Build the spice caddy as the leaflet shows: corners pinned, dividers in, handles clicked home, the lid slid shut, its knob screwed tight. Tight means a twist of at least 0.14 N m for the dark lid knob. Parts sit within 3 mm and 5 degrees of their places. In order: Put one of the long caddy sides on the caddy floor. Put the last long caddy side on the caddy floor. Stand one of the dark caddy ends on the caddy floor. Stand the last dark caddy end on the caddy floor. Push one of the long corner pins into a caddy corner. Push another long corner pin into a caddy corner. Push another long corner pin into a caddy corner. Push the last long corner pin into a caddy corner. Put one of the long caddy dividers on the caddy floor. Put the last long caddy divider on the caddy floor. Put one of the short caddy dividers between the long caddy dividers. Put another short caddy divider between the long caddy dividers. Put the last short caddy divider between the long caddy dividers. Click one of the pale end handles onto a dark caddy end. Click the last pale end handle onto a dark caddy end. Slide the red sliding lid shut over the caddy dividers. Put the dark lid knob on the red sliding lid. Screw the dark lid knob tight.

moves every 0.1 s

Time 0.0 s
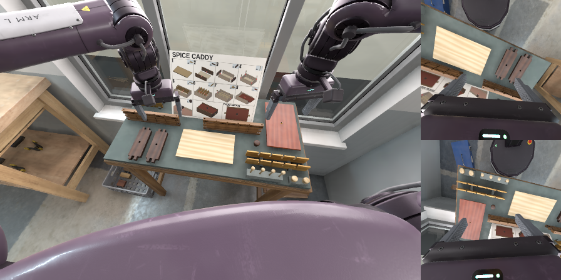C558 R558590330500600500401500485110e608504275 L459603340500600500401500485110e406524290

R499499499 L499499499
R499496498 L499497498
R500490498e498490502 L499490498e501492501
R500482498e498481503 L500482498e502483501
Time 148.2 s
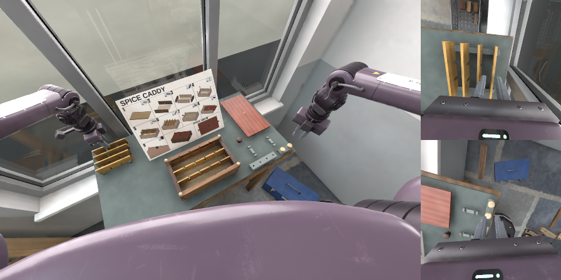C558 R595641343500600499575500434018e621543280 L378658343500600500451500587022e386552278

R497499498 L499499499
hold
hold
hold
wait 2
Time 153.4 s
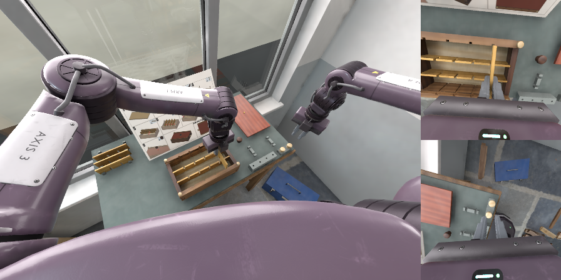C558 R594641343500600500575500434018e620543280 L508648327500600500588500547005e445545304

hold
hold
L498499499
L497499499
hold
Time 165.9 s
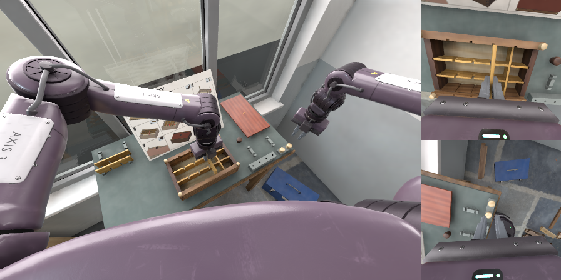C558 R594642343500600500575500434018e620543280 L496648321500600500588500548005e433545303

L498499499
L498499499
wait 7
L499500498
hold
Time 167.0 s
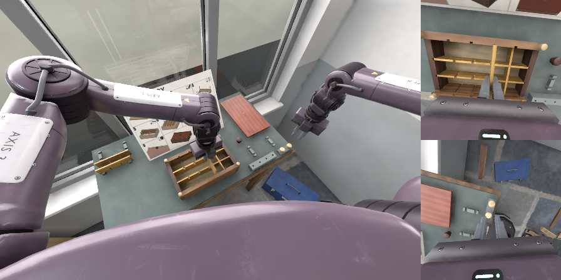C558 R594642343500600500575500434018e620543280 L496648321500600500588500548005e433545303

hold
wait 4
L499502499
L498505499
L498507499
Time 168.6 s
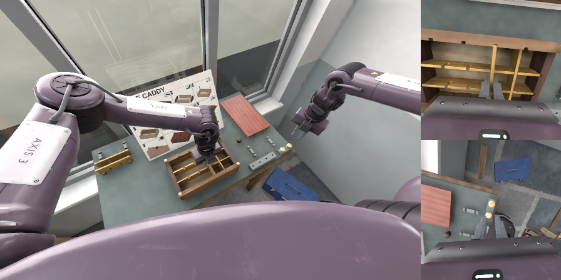C558 R594642343500600500575500434018e620543280 L496661321500600500588500548005e435552303

L499512499
L499510499
L499507498
hold
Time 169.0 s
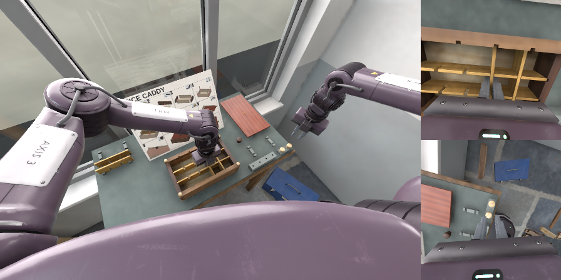C558 R594642343500600500575500434018e620543280 L496665321500600500588500548005e436555303

hold
L499500499500500500500
hold
L499500499500500500514
L499500499500500500512
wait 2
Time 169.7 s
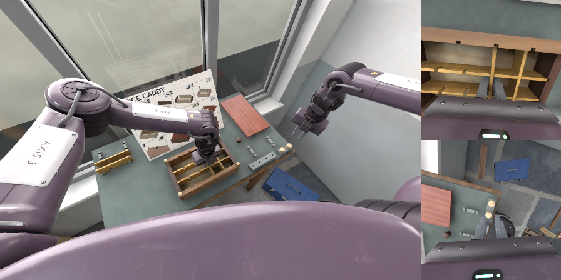C558 R594642343500600500575500434018e620543280 L496665321500600500588500548012e436555303

hold
hold
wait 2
L499489499e501492501
L499478499e498484501
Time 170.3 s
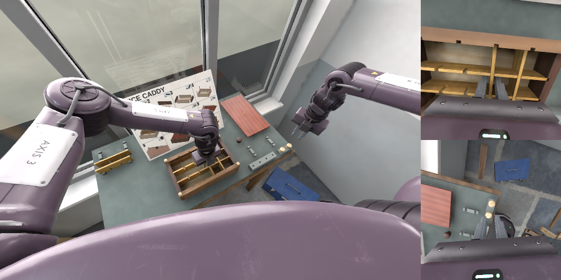C558 R594642343500600500575500434018e620543280 L496665321500600500588500548017e436554303

L498468499
L494463499500498500505
L482469499500493500500
L468479500500487500500
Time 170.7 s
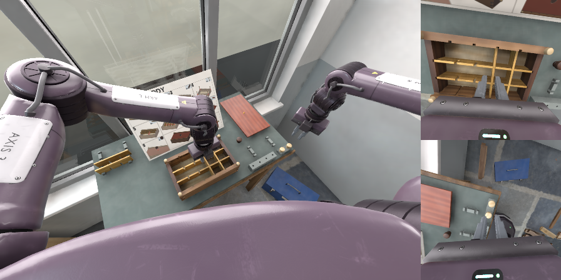C558 R594641343500600500575500434018e620543280 L494651321500600501587500550017e429545303

L453488502500481500500
L443493503500477500500
L439495502499475500500e453495480
L438496502499475500500e456494477
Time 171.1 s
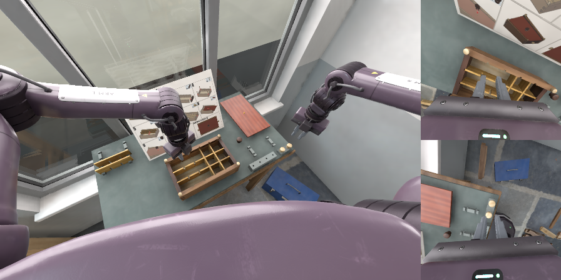C558 R594641343500600499575500434018e621543280 L473646322500600500567500574022e409542296

L439498502500475500500
L439500502500475500500
L438501502500475501500
L438501502500475501500
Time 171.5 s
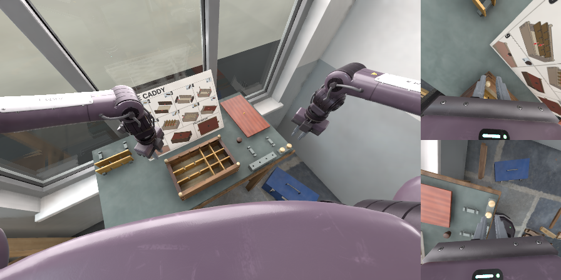C558 R594642343500600500575500434018e621543280 L442646324500600500529500596022e391543283

L438502502500475500500e474501471
L439503502500475500500e478501473
Re499502502 L439504503500475500500e483503477
L439506502500475500500e487503480
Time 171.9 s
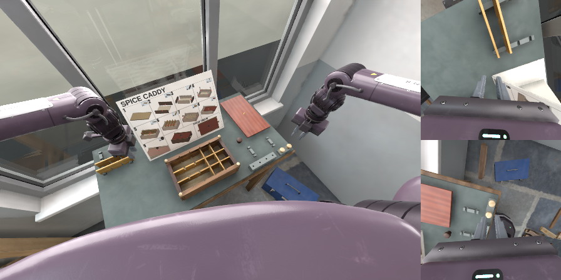C558 R595642343500600500575500434018e621544280 L418647326500600500495500600022e380544270

L440506502500475501500
L444507503500477501500
L455513501500482500500
L469518500501487500500
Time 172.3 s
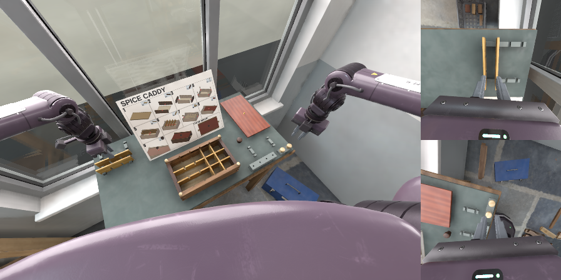C558 R595642343500600500575500434018e621544280 L393651327500600499459501591022e377546264

L484518500501493501500
L495515500
L500508500
L501502499500500500500
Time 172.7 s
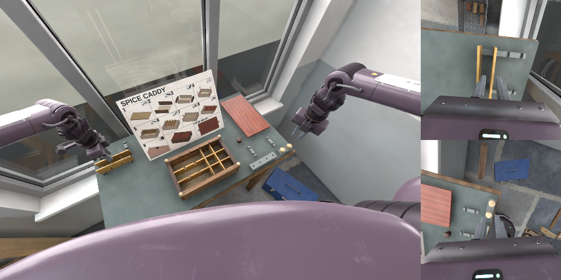C558 R595642343500600500575500434018e621544280 L387658328500600500451500587022e377550265

hold
hold
hold
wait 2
L501499500
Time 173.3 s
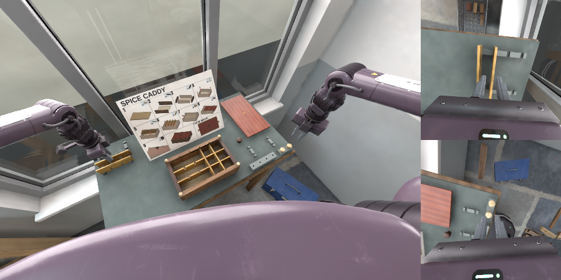C558 R595642343500600500575500434018e621544280 L387658328500600500451500587022e377550265

hold
hold
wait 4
L500509500
L500519502500501500500
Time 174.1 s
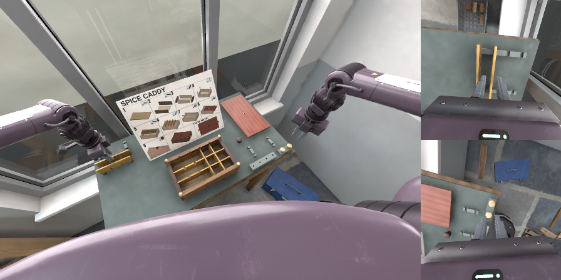C558 R595642343500600500575500434018e621544280 L387660328500600500451500587022e378550266

L500521502
L499517500
L500510499501500500500
hold
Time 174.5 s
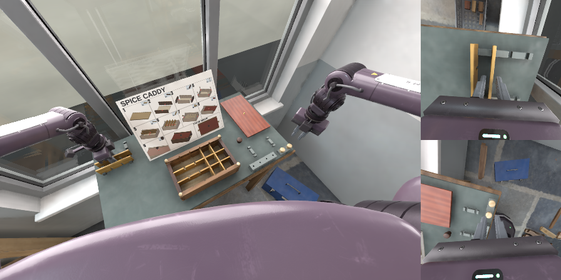C558 R595642343500600499575500434018e621544280 L387668329500600500452500588022e380554268

hold
L500499499500500500478
hold
hold
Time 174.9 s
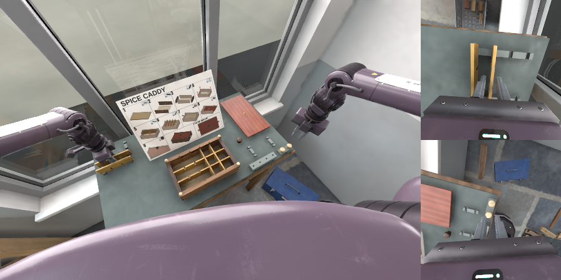C558 R595642343500600500575500434018e621544280 L387668329500600500452500588022e380554269

hold
hold
hold
hold
hold
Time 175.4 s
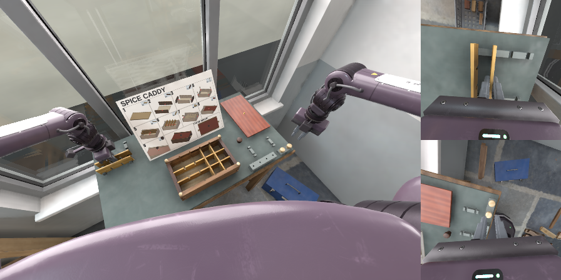C558 R595642343500600500575500434018e621544280 L387668329500600500452500588005e380554268

L499490499
L500479499e498488499
L502468498500501500500
L506460497500503500500
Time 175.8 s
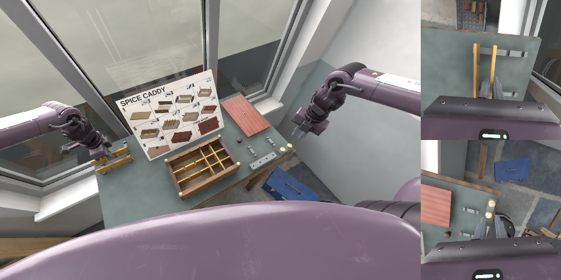C558 R595642343500600499575500434018e621544280 L387659329500600500453500588005e378549266

L513458497500506500500
L522460496500510500500
L534467494499515500500
L545476493499520500500
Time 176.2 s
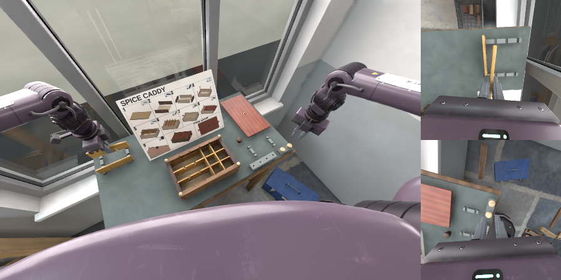C558 R595641343500600500575500434018e621544280 L397642327500600500467499594005e376543263

L553487493500524500500e509490515
L557495492500526500500
L558499491499527500500
L558500491500527499500
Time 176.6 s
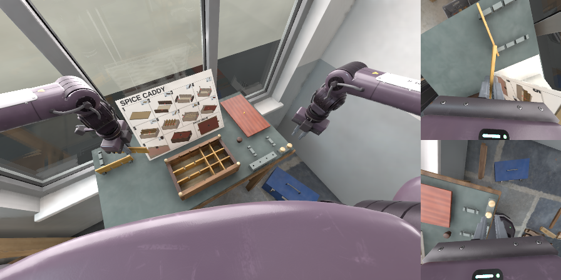C558 R595641343500600500575500434018e621544280 L422638324499600500506500600005e381539270

L558500491500527499500e523497530
L558499491500526500500e528496533
L558499491500526500500e530497532
L558500491500527499500e534499531
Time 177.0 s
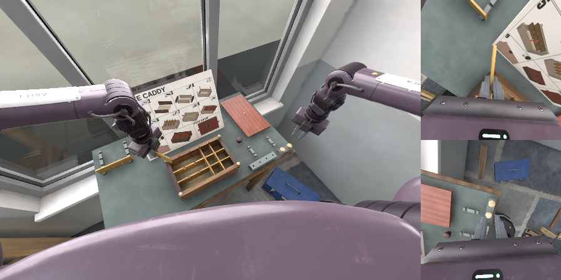C558 R595642343500600500575500434018e621544280 L448639320499600500546500589005e392538284

L558499491500527499500e538499530
L557499491500526500500e542500529
L555501491500525500500e544501526
L550503492500523499500e543503521
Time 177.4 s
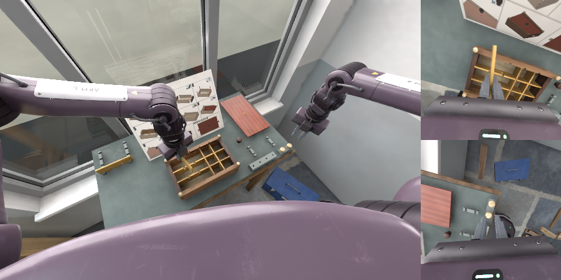C558 R594642343500600500575500434018e621544280 L471639317499600500575501567005e411538296

L536512494500517499500e532508514
Re498499503 L522521496500511499500e524513510
L509521497
L501515499501501500500
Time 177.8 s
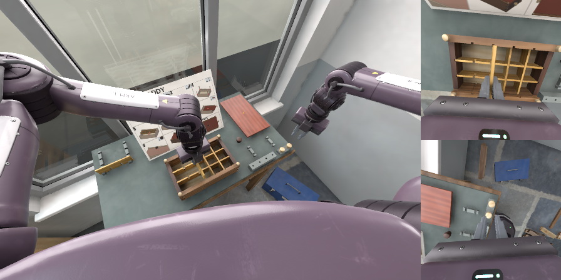C558 R594641343499600500575500434018e620544280 L485646315500600500588500547005e421542301

L498509499
hold
L500499498
hold
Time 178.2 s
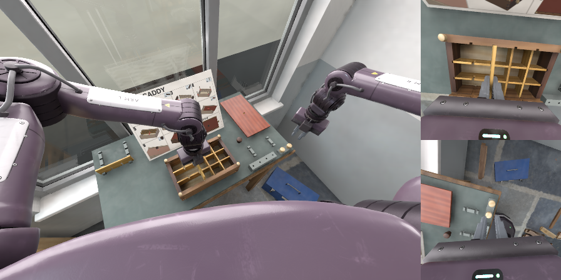C558 R594642343500600500575500434018e621544280 L485649315499600500588500547005e422544301

hold
hold
L498499499
hold
hold
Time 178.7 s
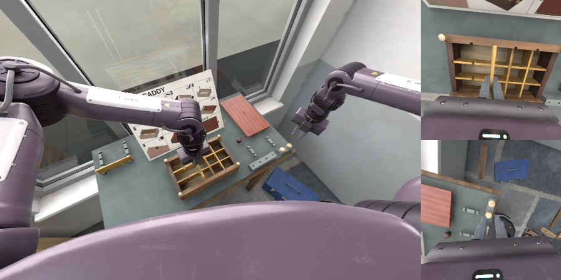C558 R594642343500600500575500434018e620544280 L485649315499600500588500547005e422544301

hold
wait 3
L499503498
L499506498
L499508499
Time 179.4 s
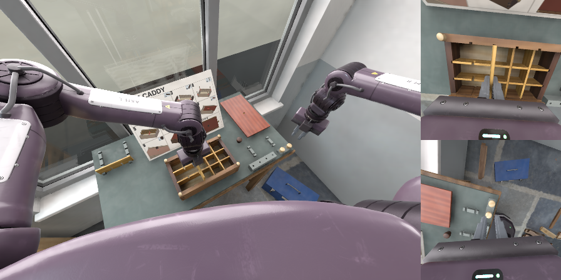C558 R594642343500600500575500434018e620544280 L485650315499600500588500547005e422545301

L499509499
L499510499
L499511499
L499512499
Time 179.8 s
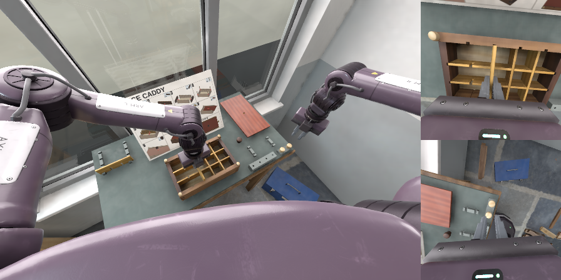C558 R594642343500600500575500434018e620544280 L485656315499600500588500547005e423548301

L499512499
L499512499
L499512498
L499512499
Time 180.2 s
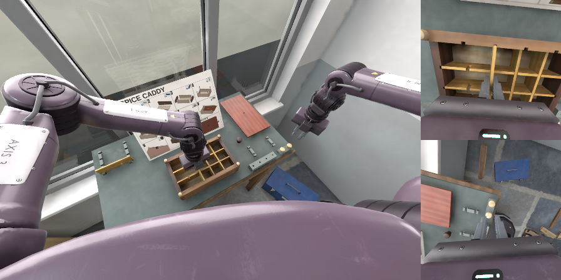C558 R594642343500600500575500434018e620544280 L485661315500600500588500547005e424551302

L499511498
L499509498
L499507499
L499504499
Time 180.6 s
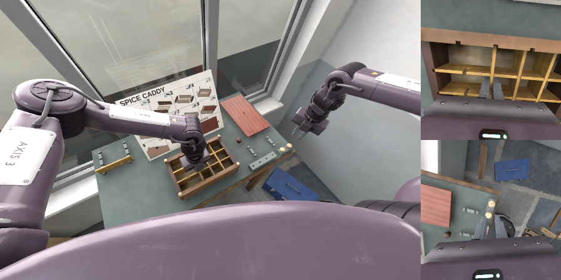C558 R594642343500600500575500434018e620544280 L485665315500600500588500547005e425554302

hold
hold
L499500499500500500514
L499500499500500500512
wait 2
